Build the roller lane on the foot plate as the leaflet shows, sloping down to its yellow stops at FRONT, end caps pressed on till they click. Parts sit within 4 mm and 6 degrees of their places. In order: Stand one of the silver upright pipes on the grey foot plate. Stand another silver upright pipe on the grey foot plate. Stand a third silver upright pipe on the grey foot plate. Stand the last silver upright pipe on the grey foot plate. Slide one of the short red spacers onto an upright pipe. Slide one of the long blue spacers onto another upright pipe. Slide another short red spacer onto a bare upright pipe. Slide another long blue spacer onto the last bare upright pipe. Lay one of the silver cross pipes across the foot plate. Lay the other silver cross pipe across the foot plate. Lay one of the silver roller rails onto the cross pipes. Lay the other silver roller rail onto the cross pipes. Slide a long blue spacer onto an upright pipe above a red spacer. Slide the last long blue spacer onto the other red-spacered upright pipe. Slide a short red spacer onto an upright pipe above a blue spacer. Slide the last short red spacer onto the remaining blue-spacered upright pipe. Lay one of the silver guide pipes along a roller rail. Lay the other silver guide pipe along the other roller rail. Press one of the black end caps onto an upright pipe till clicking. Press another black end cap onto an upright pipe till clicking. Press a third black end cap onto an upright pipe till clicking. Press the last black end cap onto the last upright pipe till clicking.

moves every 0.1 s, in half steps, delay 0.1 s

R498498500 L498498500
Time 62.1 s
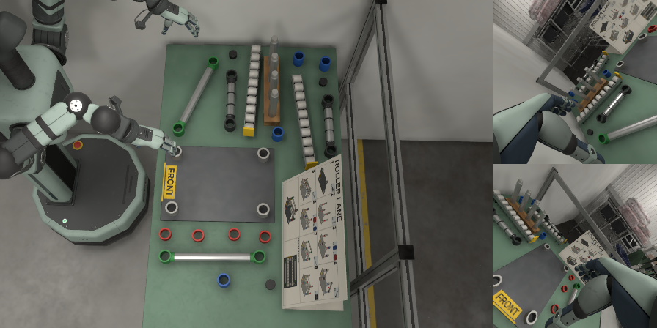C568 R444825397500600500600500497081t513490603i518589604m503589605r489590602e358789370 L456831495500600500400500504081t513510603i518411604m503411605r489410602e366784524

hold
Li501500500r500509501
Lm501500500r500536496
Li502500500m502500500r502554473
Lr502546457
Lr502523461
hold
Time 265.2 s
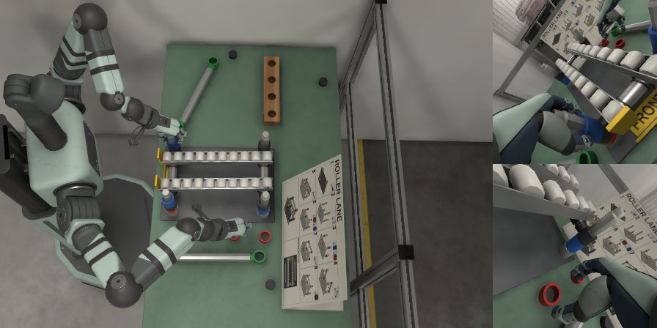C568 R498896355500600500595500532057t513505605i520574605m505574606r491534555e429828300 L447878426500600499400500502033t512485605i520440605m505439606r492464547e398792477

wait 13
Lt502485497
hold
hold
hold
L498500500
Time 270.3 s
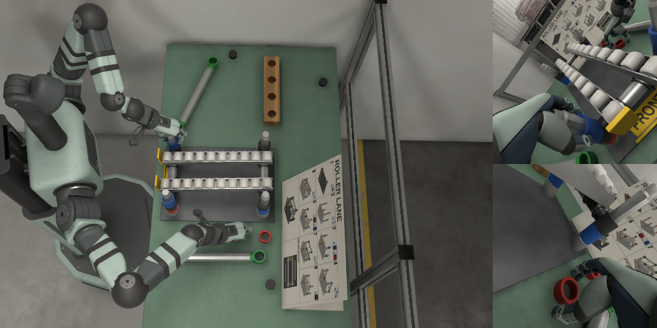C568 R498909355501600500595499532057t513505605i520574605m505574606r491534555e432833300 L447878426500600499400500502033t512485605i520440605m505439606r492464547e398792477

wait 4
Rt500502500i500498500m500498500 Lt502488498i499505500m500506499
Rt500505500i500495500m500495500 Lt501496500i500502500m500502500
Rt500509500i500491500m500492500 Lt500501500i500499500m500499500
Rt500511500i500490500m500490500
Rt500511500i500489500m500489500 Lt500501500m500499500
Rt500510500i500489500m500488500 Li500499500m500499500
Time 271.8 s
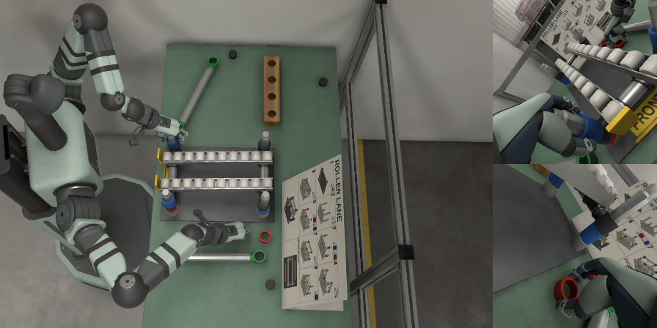C568 R498909355501600500595499532034t513515605i520562605m505562606r491534554e431833300 L447879426500600499400500502052t512493605i520429605m505429606r492465551e398792477

Ri500493499 Lr500501504
R498496502t500510498r500500498 L498498502r500500503
R496486502i499493499r500500498 L498488502
R496468502 L498474502
R498438502t501511498r500500498 L498452500
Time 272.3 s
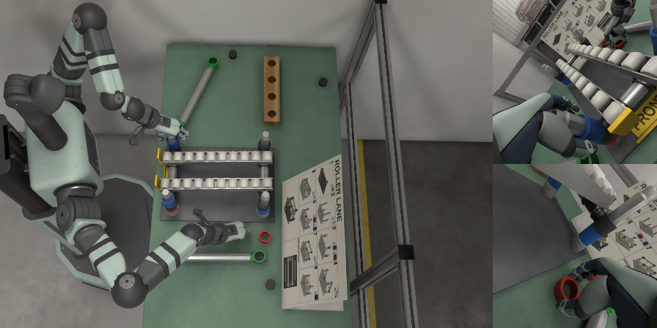C568 R498906356501600500595500532034t513515604i520561605m505561605r491534551e431832300 L448876426500600499400500502054t512494605i520428605m505428606r492466555e397791478

R501412506 L498432502
R503396510r500501498 L501418510
R506390515 L509412521
R509388525 L519424542e474502535
R510390533r500501498e505448540 L529444561
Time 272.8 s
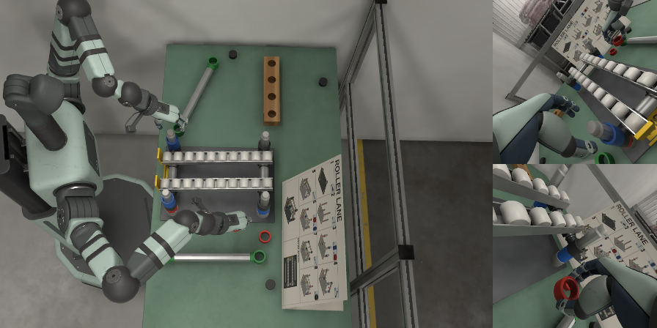C568 R500879359501600500595499532034t513515604i520561605m505561605r491535549e428820304 L450856430500600499400500502054t512494605i520428605m505427606r492466555e386789484

R516396546 L537462578
R519406560 L540476586
R523420576 L538490580
R529436589 L532502567
R534458599 L521512544
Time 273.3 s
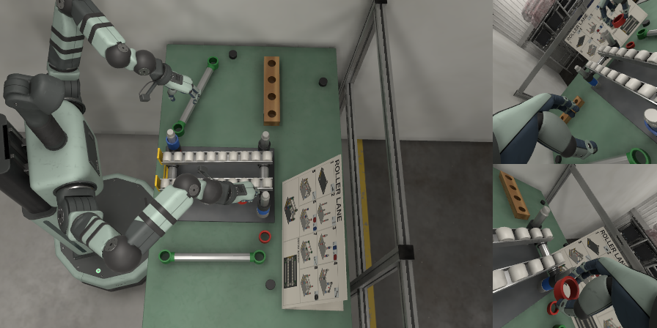C568 R506856376501600500595500532034t513515604i520561605m505561605r491536547e432805323 L460850450500600499400500503054t512494605i520428605m505427606r492466555e384794495

R534474603 L509516523
R535486607 L501510508502500500500
R535494609
R535498609
R535502605
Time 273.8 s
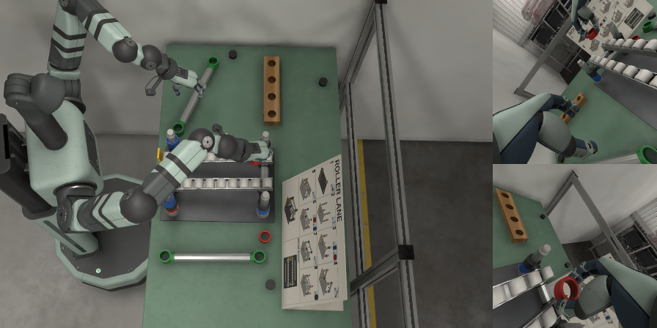C568 R516852406500600499595500532034t513515604i520561605m505561605r491536547e441803353 L462853454500600500400500503054t512494605i520428605m505427606r492466555e385795497

R532510599 L498500500
R528514587
R519516558
R509516529
R503510506
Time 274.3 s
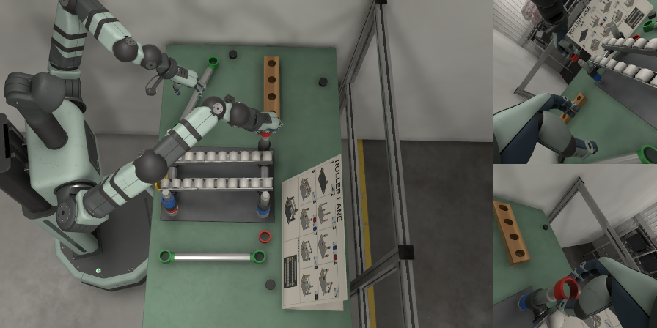C568 R523856426500600499595500532034t513515604i520561605m505561605r491536547e444812376 L462853454500600500400500502054t512494605i520428605m505427606r492466555e385795497

R498502498
hold
hold
hold
hold
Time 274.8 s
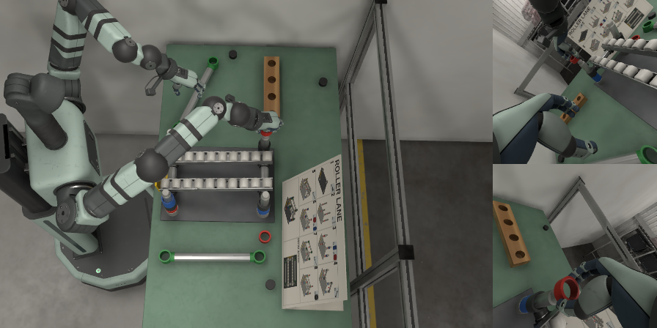C568 R523857426501600500595500532034t513515604i520561605m505561605r491536547e444812376 L462853454500600500400500503054t512494605i520428605m505427606r492466555e385795497

R497498494
R497500492
hold
R498498496
hold
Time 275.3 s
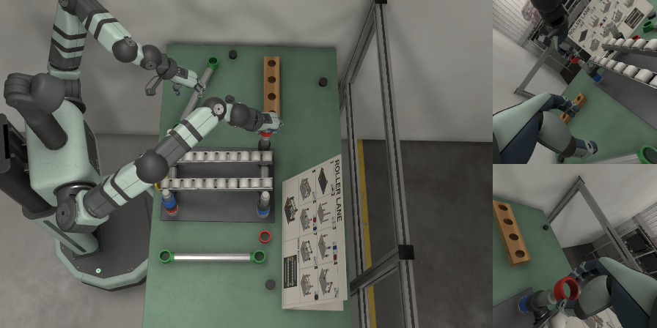C568 R523857425501600500595499532034t513515604i520561605m505561605r491536547e444812376 L462853454500600500400500503054t512494605i520428605m505427606r492466555e385795497

hold
R496502496
R495504495
R495504493502500502500
R497508494
R497514494
